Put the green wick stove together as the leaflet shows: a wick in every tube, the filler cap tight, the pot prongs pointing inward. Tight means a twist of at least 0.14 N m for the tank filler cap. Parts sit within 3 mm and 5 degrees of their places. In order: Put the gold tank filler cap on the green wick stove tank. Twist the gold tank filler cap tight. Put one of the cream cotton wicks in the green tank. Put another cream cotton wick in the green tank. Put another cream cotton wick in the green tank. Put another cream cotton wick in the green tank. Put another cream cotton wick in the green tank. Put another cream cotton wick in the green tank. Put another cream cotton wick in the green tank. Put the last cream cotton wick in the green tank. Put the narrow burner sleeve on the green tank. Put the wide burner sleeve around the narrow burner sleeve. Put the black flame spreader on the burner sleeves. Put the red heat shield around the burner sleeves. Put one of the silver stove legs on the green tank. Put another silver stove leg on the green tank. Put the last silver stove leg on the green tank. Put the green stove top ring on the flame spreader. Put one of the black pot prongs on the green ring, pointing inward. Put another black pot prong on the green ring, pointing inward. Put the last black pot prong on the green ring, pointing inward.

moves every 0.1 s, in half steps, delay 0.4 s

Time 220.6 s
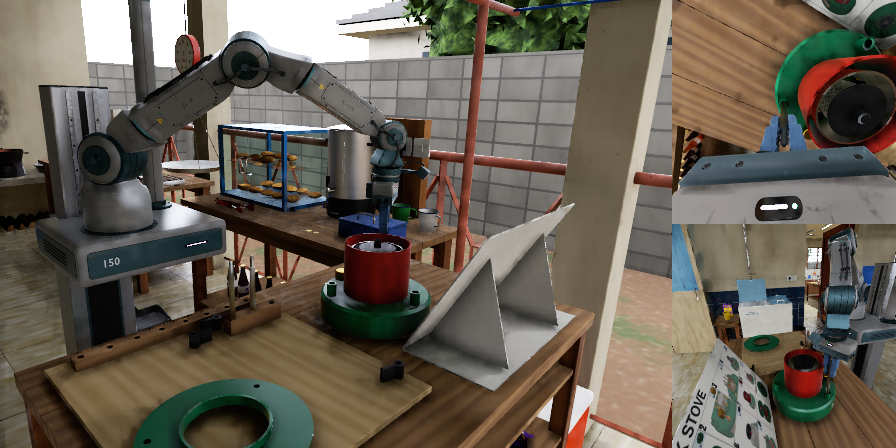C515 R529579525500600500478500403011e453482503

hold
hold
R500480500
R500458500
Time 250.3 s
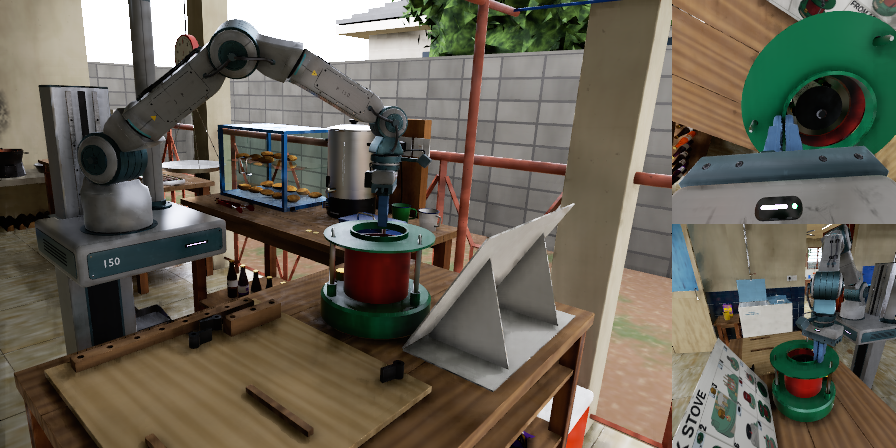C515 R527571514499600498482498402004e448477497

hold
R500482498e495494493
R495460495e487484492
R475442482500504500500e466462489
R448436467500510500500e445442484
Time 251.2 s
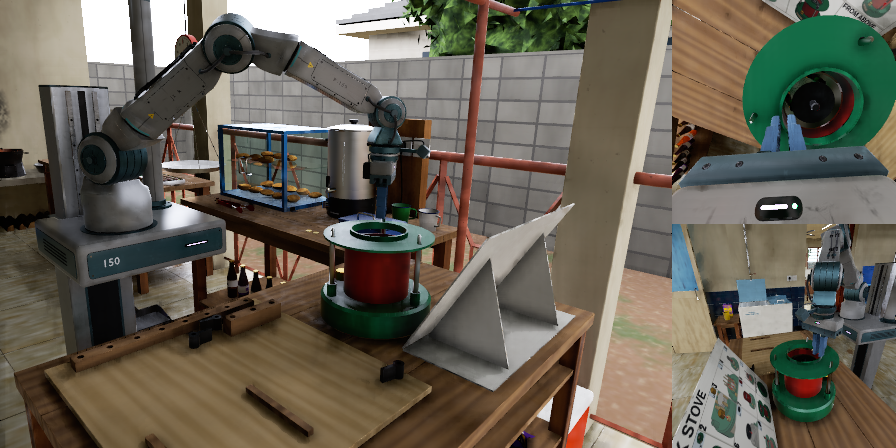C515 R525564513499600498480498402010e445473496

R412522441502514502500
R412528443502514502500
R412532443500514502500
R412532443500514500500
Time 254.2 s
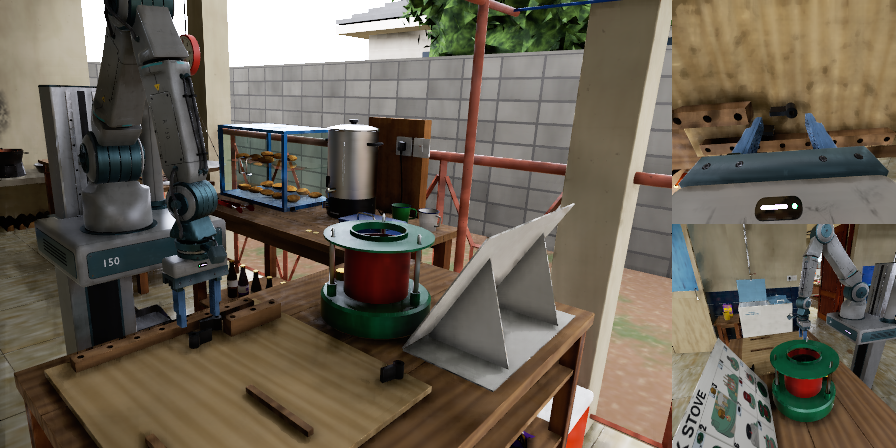C515 R436604455500600500433500426060e414461467

R500504500
hold
R500500500500500500481
hold
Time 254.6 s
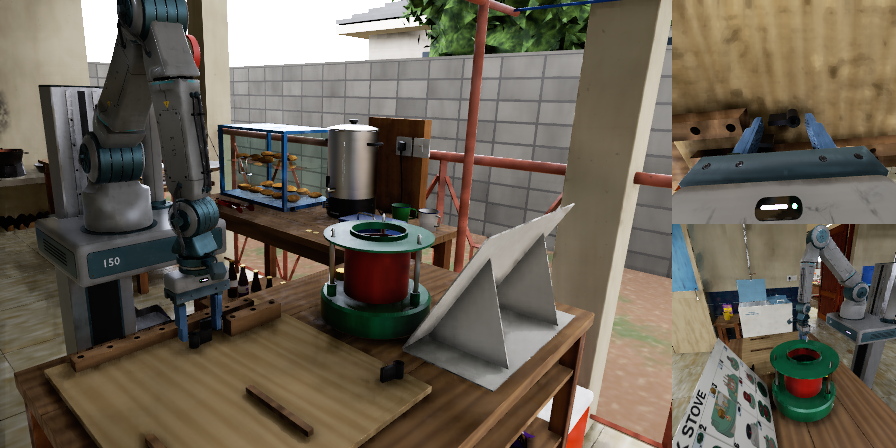C515 R436612455500600500432500427060e421467464

hold
hold
R500496500
R500476500500500500494
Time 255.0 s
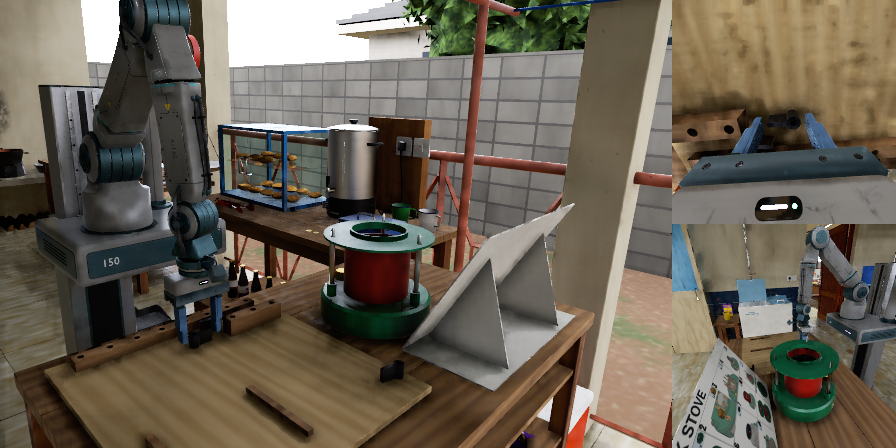C515 R436613455500600500432500427058e422468464

R500454500
R500446500
R500454500e455468513
R500472500e473482506
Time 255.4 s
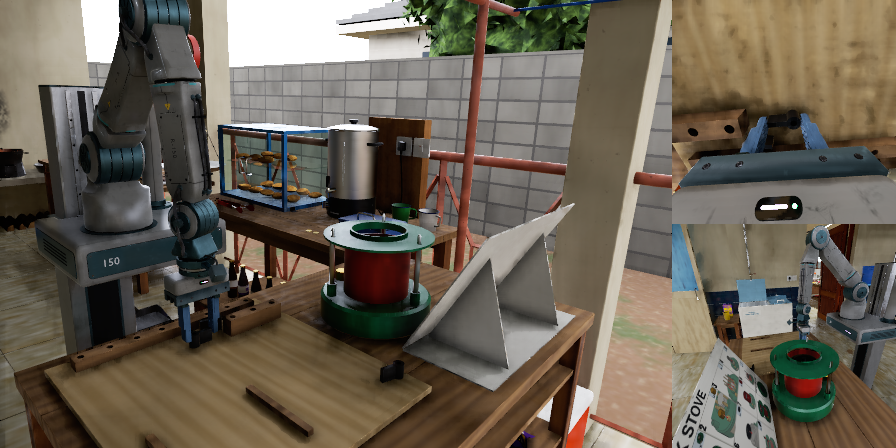C515 R436612455500600500432500427046e422468464

R500490500e490494502
Re498500500
hold
R502496500500502500500
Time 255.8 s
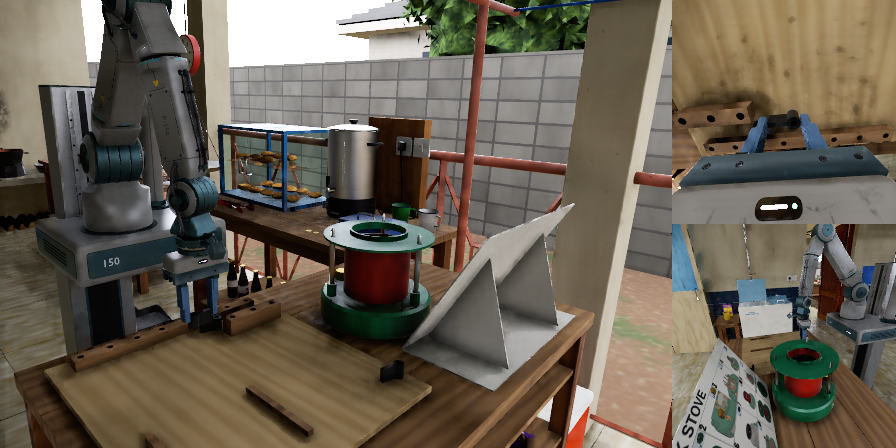C515 R437602455500600500432500427046e413460467

R511482504500504500500
R522464513500506500500
R534444521500510500500
R545428527500514500500
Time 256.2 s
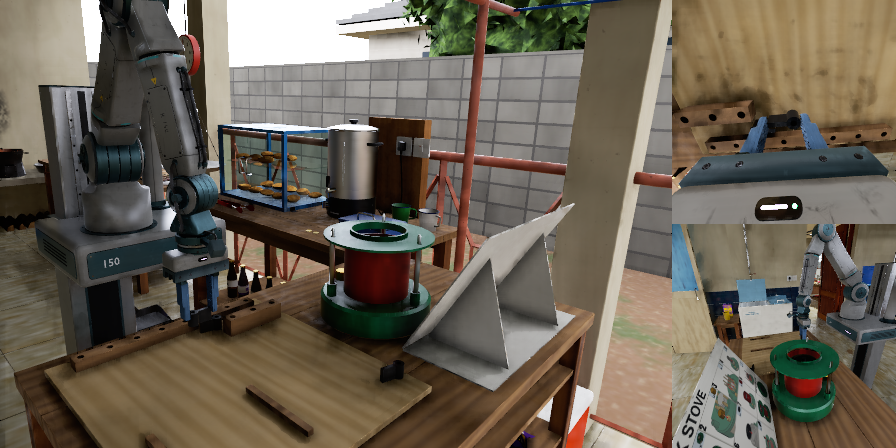C515 R436601455500600500432500427046e412459468

R553424530500516500500
R558426534500516500500
R562432537500516500500
R567436538500516500500
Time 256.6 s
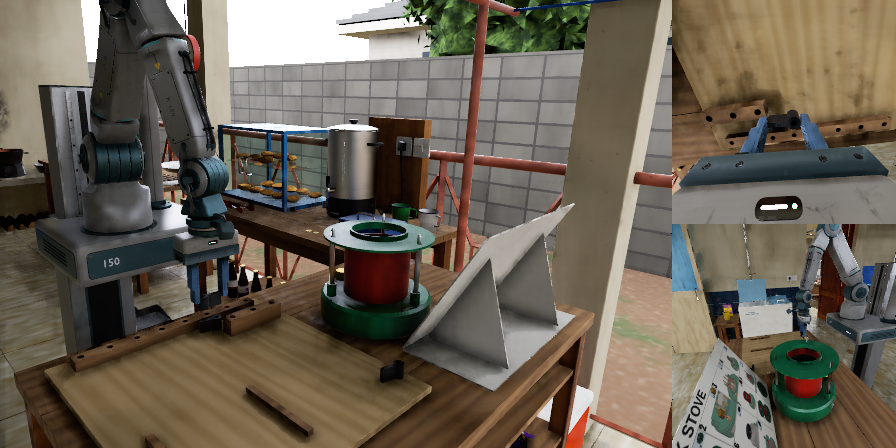C515 R442592458500600500427500432046e409455473

R571444544500516500500
R576450545500516500500
R578458547502514500500e520504511
R582462548502514500500e527508506
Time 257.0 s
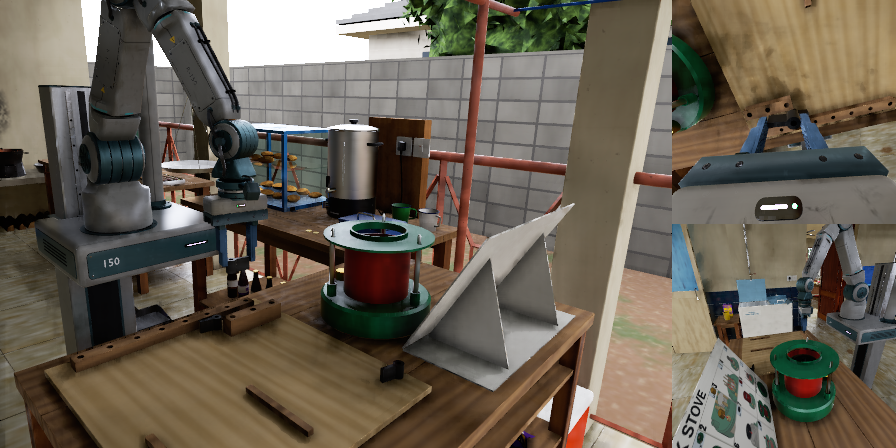C515 R455576465500600499419500441046e405449485

R582466546500516500500
R582466548500516498500
R582466548500516498500
R580468546500516500500
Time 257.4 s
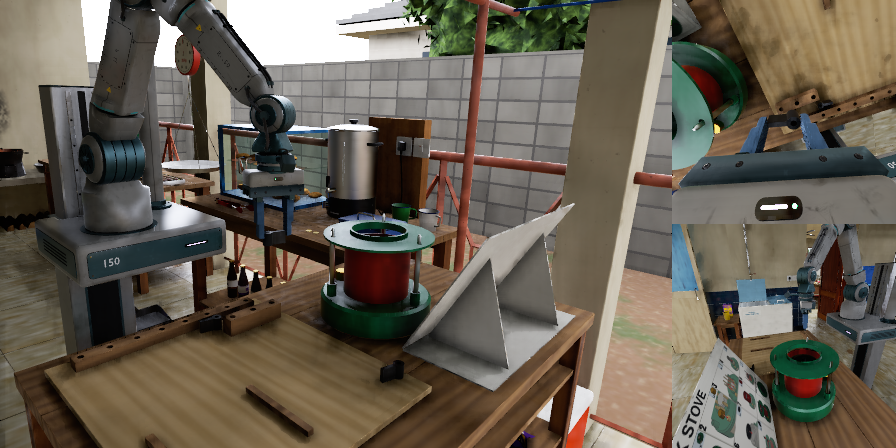C515 R472566475500600500413500451046e408448490

R571474542500512500500
R560480535500510498500
R540490522
R520498511
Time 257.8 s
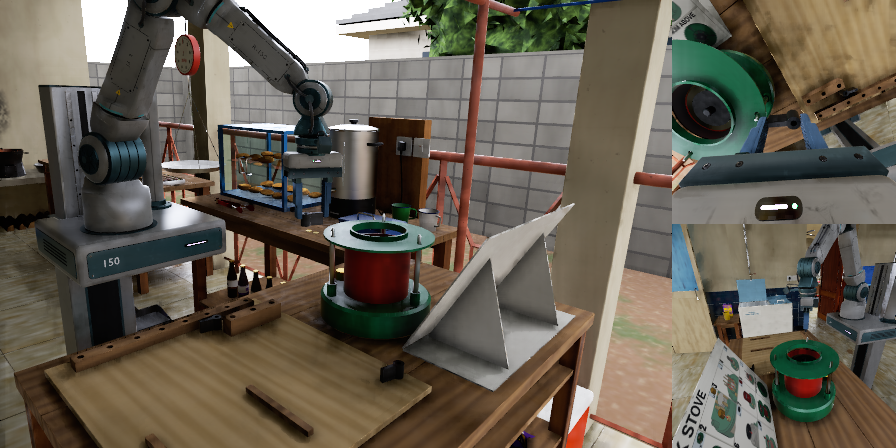C515 R490558485500600500408500462046e416451492

R509502503
R502500500
hold
hold
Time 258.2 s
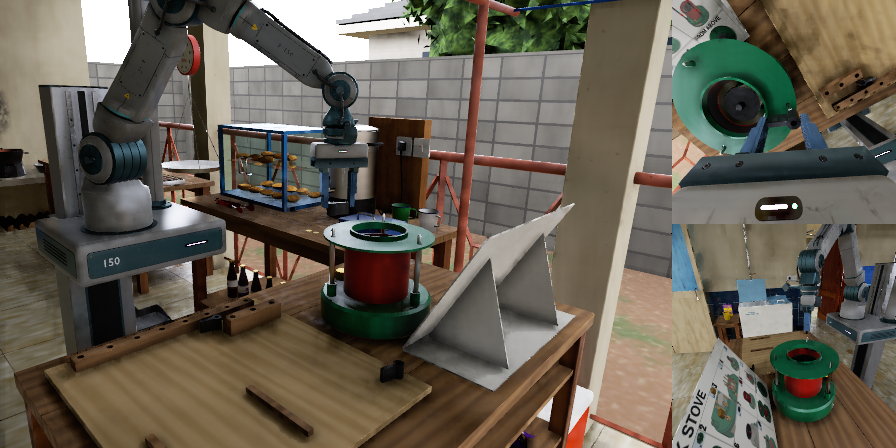C515 R502555492500600499405500468046e423455495

hold
R498512502
R498524502
R498528500
R498528500
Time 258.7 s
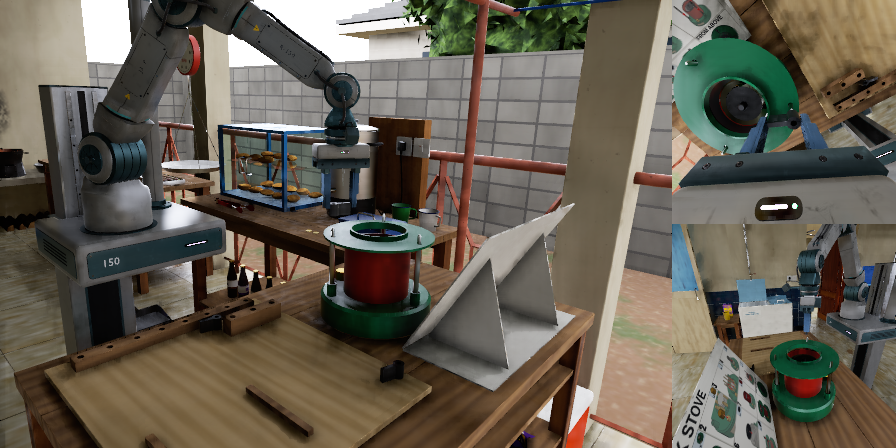C515 R502555492500600500405500467046e424456495

R498528500
R500524500
R500514500
hold
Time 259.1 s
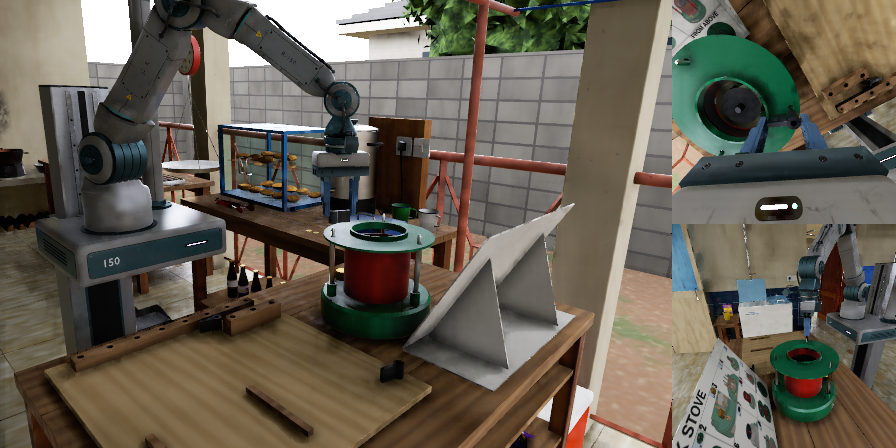C515 R502560492500600500405500467046e426457494

hold
hold
hold
R500510500
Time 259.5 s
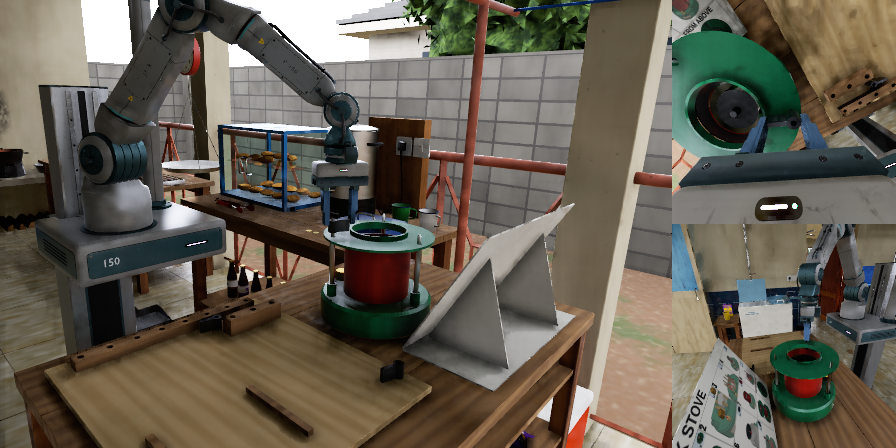C515 R502565492500600500405500467046e428458494

R500520500
R500516500
R500506500500500500514
R498502500500500500509
R500502500
hold
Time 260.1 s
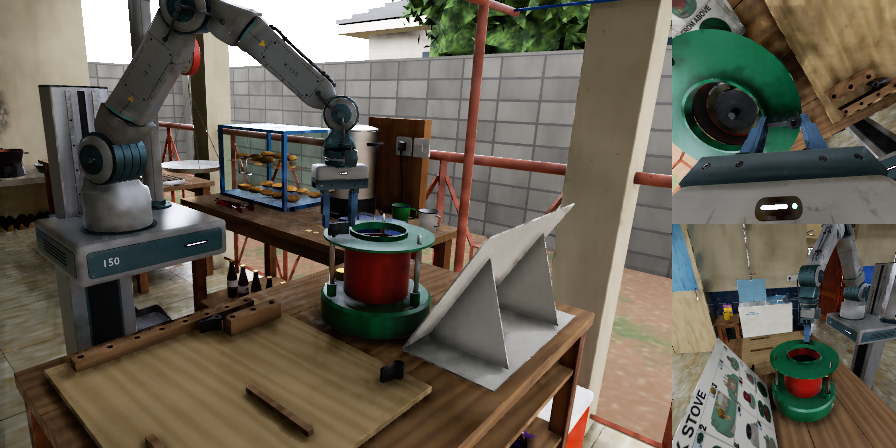C515 R502567492500600500405500467046e429459494

hold
hold
R500480500
R493460497
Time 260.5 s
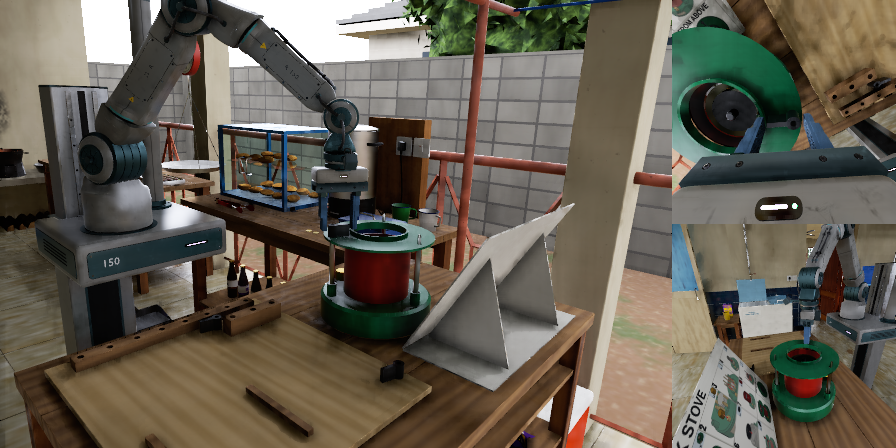C515 R502568492500600500405500467055e429459494

R466452487500496500500
R436460476500492500500
R416484468500490500500
R407512464500488502505
R405530462500488502500
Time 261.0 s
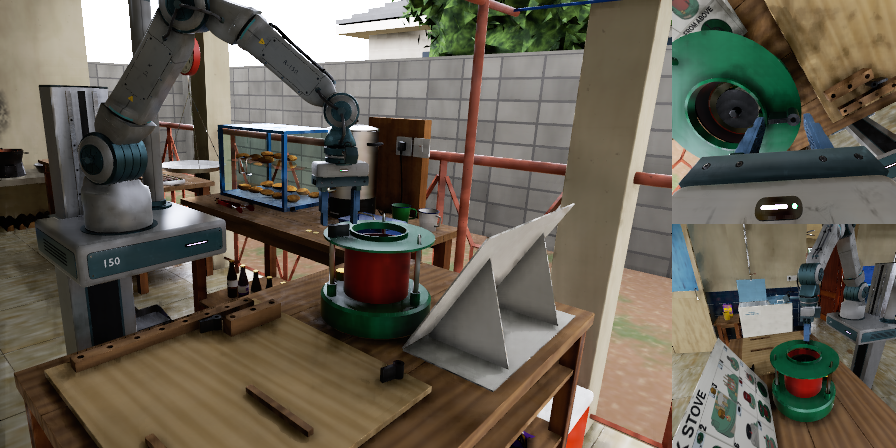C515 R501563492500600499405500467055e427458494

R405536462500488502500
R403540464500488500500
R408546466500488500500
R412552467500488502500
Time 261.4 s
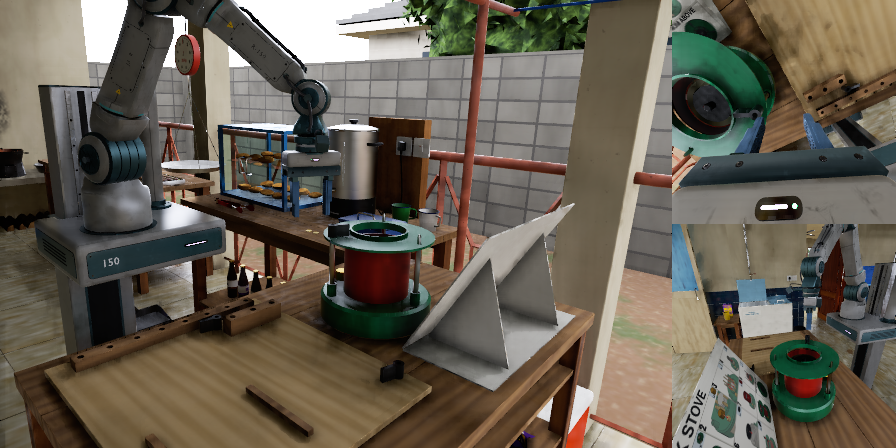C515 R485560486500600499408500460060e414450494

R416560468500488502500
R423572473500488500500
R432580476500488500500e521520454
R442586479500488500500e536530448
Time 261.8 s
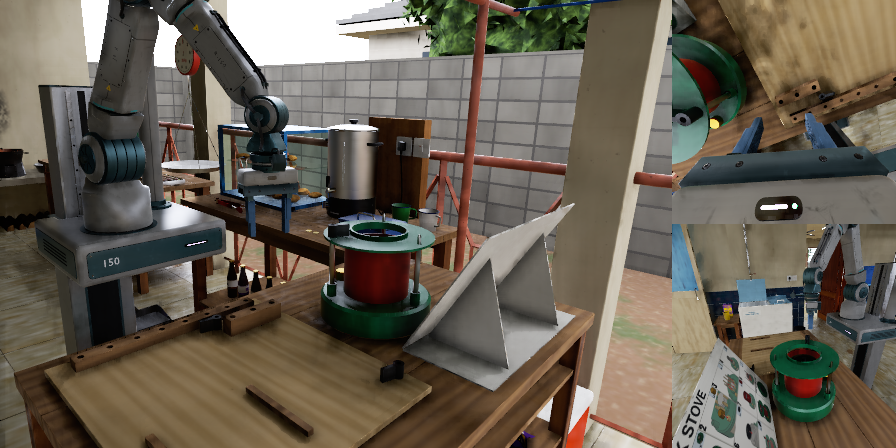C515 R464569479501600500412500452060e405447493

R448588480500488500500
R457580484500490500500
R466564489498492500500
R481540493
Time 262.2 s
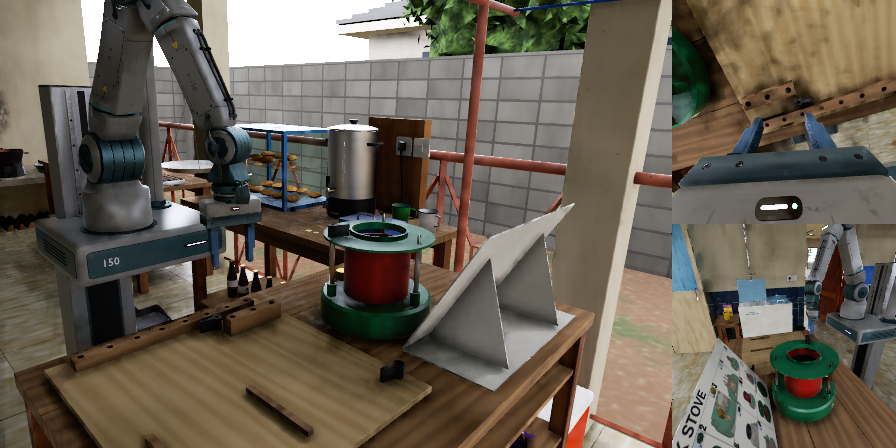C515 R447584473500600500417500444060e406449486

R493520497
R498508498
hold
hold
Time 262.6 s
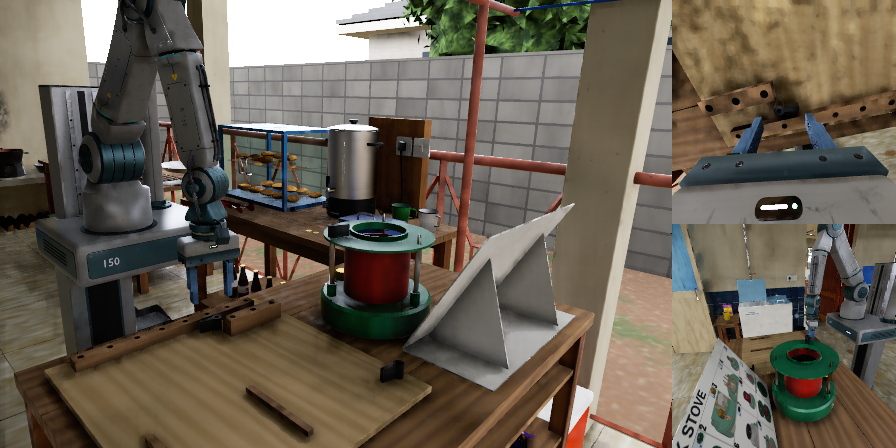C515 R438601469500600500422500438060e417457477

hold
hold
R504522501500502500500
R506544501
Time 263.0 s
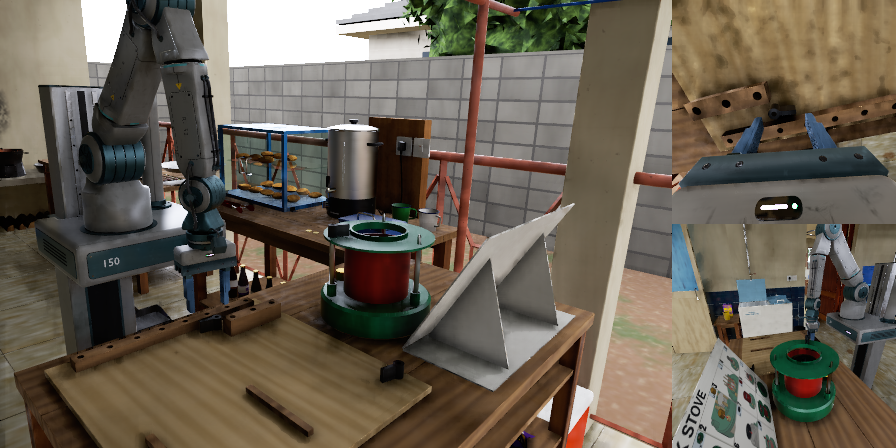C515 R437604469500600500422500438060e420459476

R504544499500502502500
R500530500
R498514500
hold
R500500500
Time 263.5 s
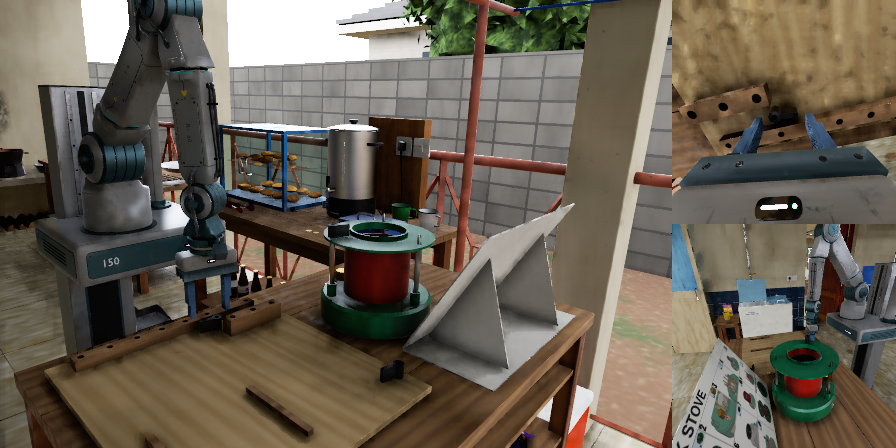C515 R437609469500600500421500438060e425463476

R498500500500500500481
hold
R500500500
hold
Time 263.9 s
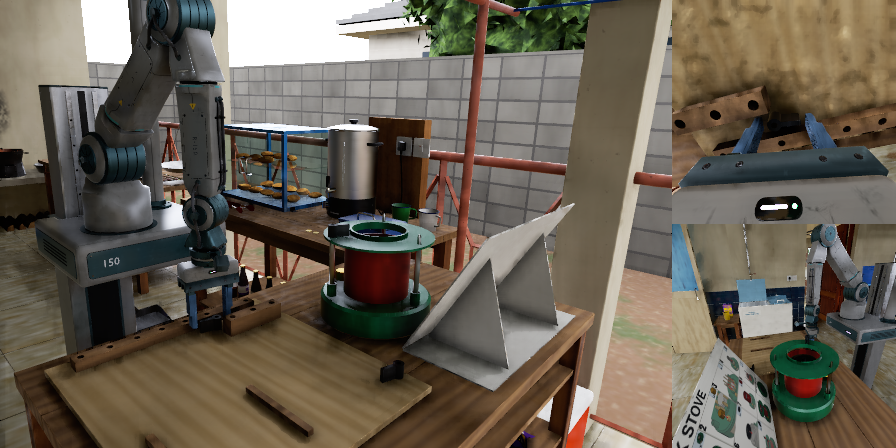C515 R438613469500600500421499439060e429467475

R500496500
R500476500500500500494
R500456502
R500448502
R500452500
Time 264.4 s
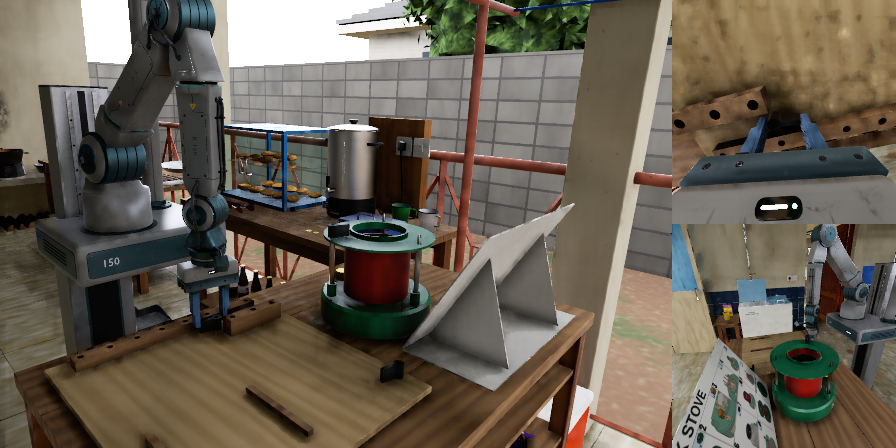C515 R437613469500600500421499439046e429467475

R502470498
hold
hold
hold
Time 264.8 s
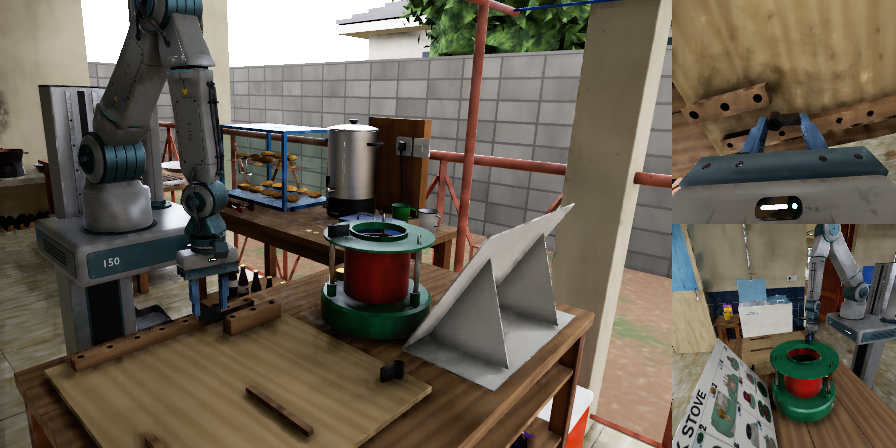C515 R437605469500600500421499439046e422460477

R511482508500496498500
R525460516500492498500
R538438522500486500500
R549424529500484500500
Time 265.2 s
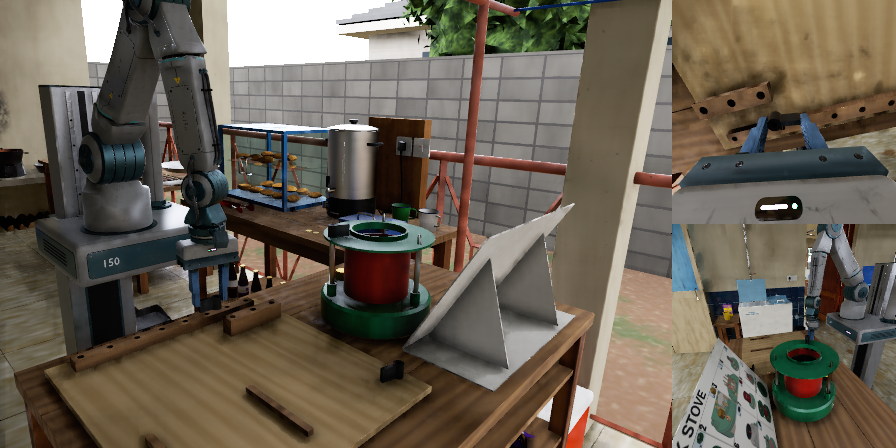C515 R438602469499600500421499439046e418458477

R554418532502482500500
R558420534502482500500
R564426537500482500500
R571430542500480500500
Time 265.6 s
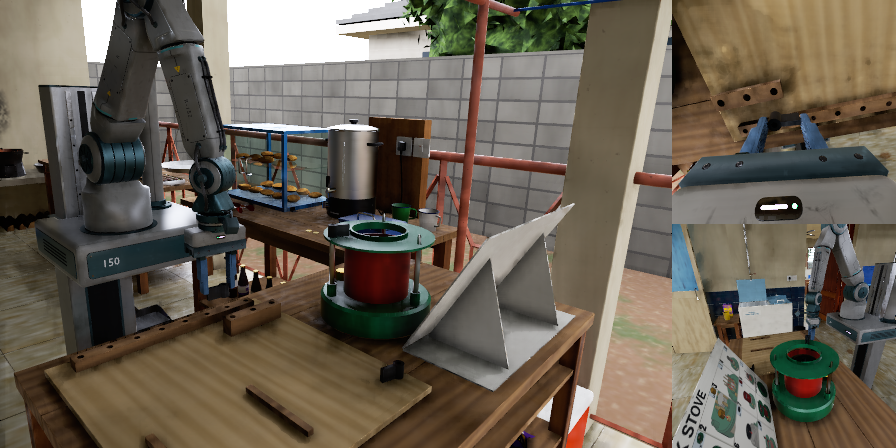C515 R443594472500600499425500434046e412453482

R576438547500480500500e502498512
R580448548500482500500
R584460548500482500500
R587468551502482500500
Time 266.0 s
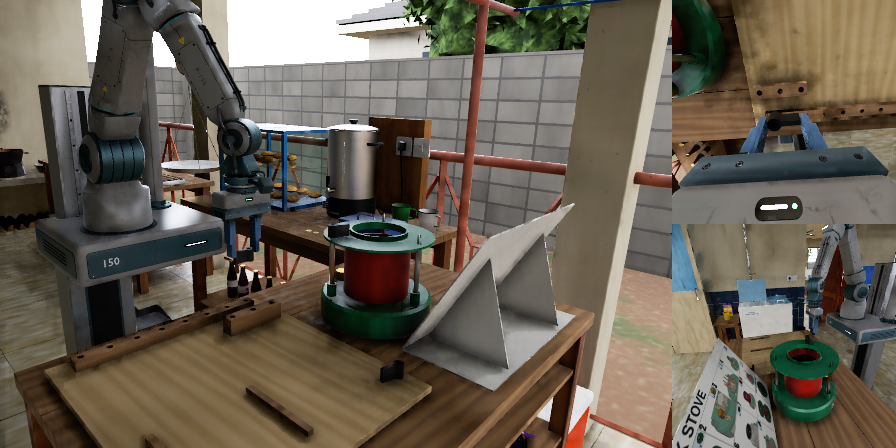C515 R455576479500600500434500425046e404447490

R589476555502482500500
R591482553500482500500
R591484553500482500500
R589482555500482498500
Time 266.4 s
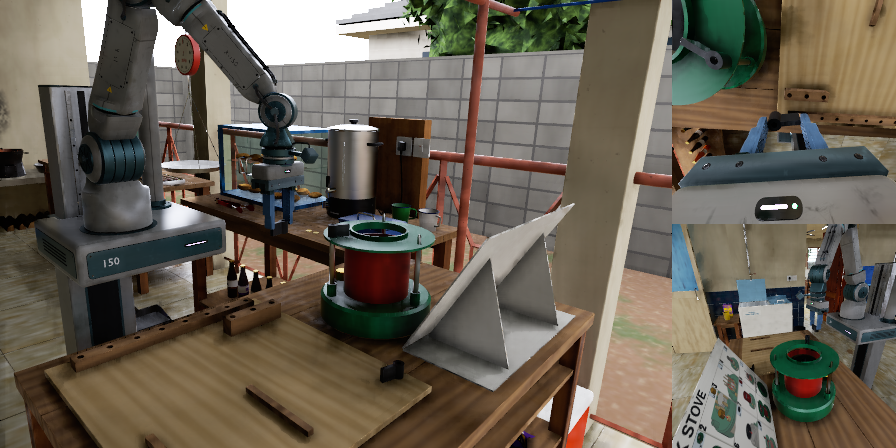C515 R473565489500600499446499416046e407448492

R589482555500480498500
R589482555500480500500
R591482553500482500500
R589484553500482498500
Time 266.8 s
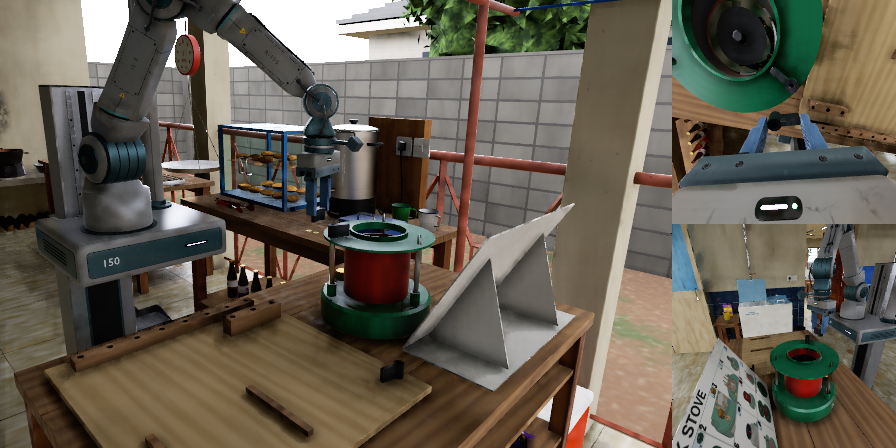C515 R493560501499600500458500409046e420454492

R580486548500484498500
R567490540502488498500
R544498526
R522504513500498500500
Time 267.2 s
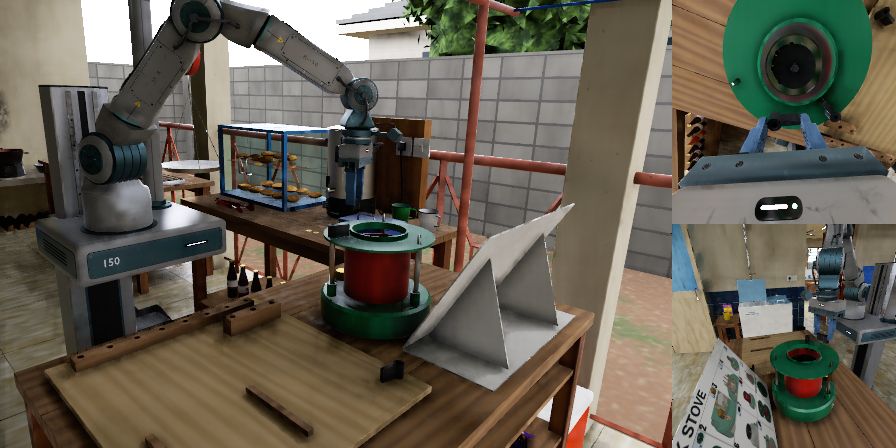C515 R513556512499600500471499404046e434463494

hold
R502500502
hold
hold
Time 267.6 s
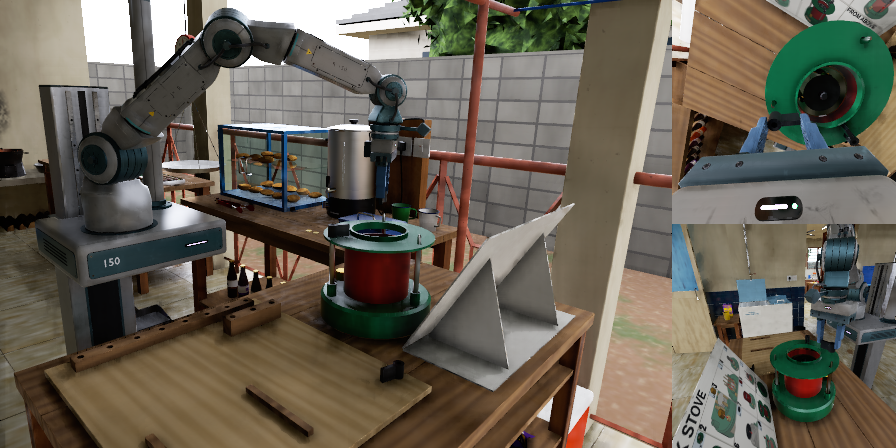C515 R527554521500600500480500402046e445473499

hold
R498512500
R498526500
R500532502
R500530502
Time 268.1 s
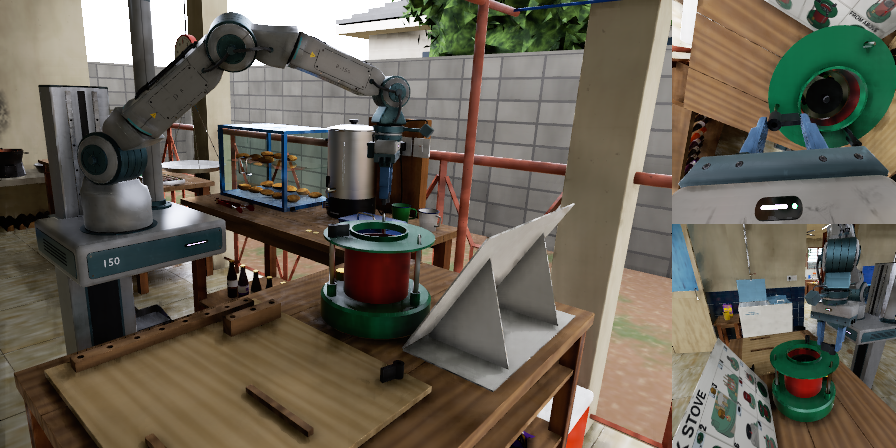C515 R528555521500600500480500402046e446474500

R500528500
R500526498e507510491
R500516498
hold
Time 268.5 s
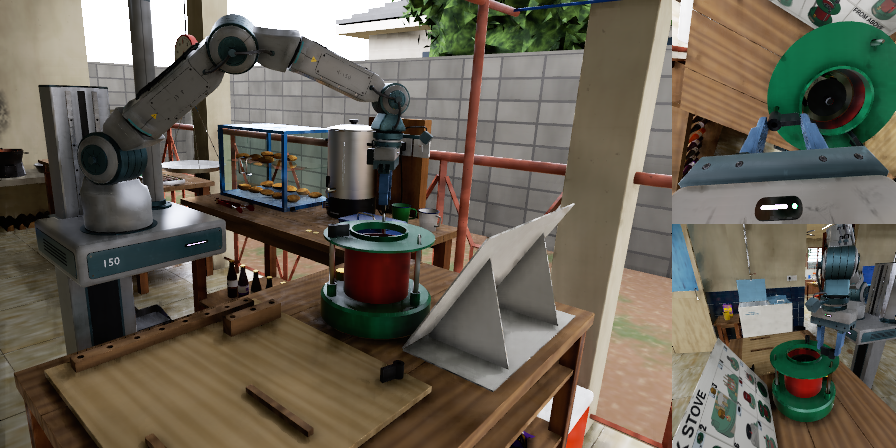C515 R528559522500600500480500402046e447475500

hold
hold
hold
R500508500
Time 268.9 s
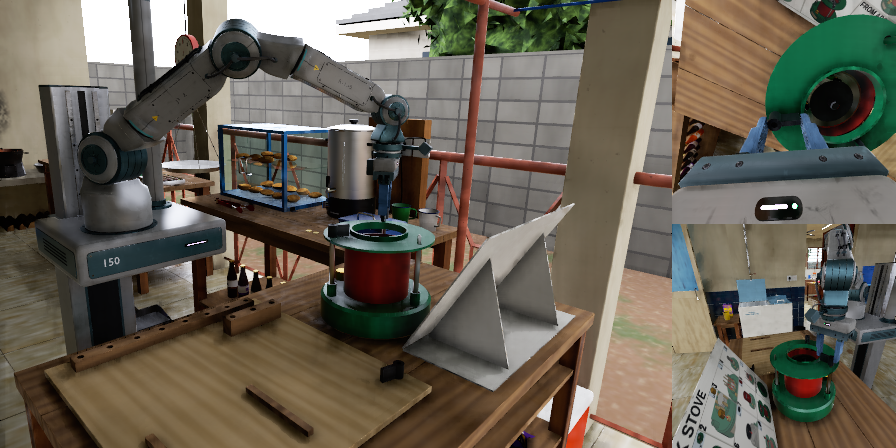C515 R528565521499600500480500402046e449477499

R500516500
R500514500
R500504500500500500515
R498500500500500500509
hold
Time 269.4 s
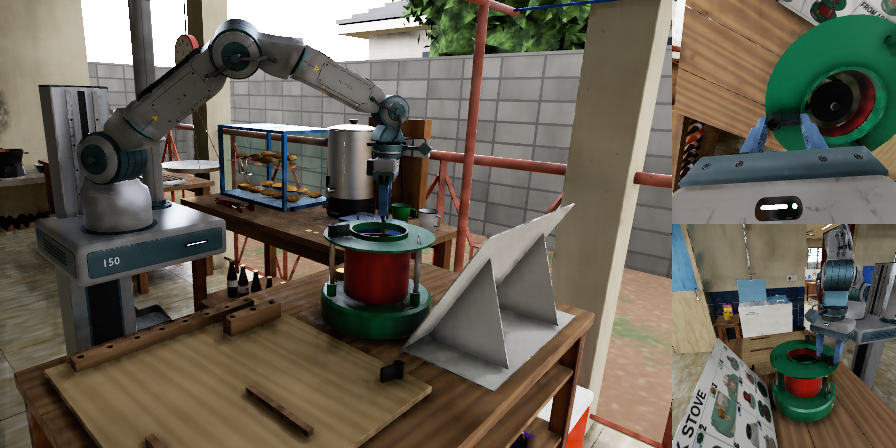C515 R528565522500600500480500402046e449477499

hold
hold
hold
R500480500
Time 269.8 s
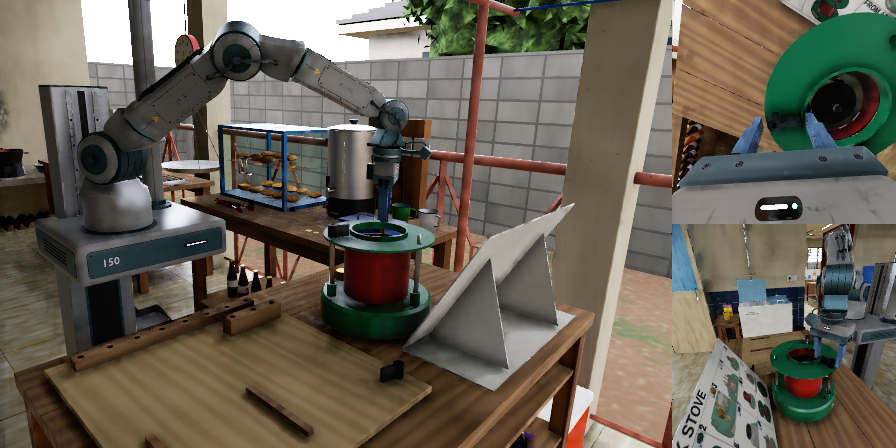C515 R528567522500600500480500402059e449478499

R499460494
R498450464500508498500
R498454432500516500500
R498472407500520500500
R498494397500522500505
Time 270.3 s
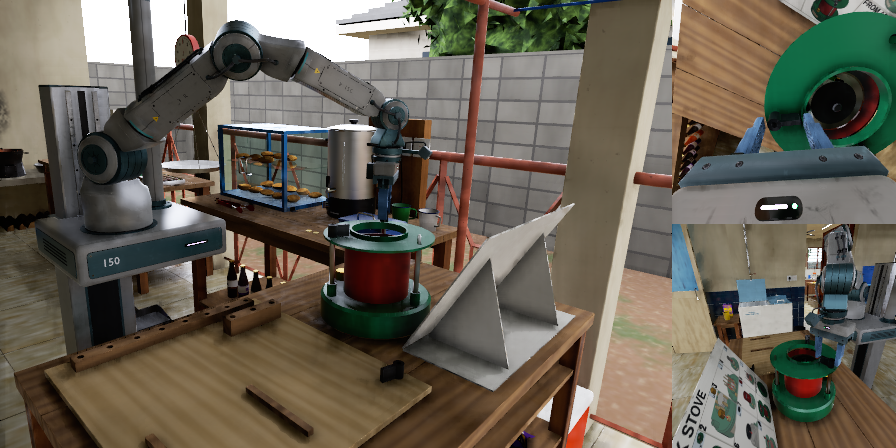C515 R528566522499600500480500402055e449478499

R498508393500522500500
R500512393500522500500
R500516393500522500500
R499518391500522500500
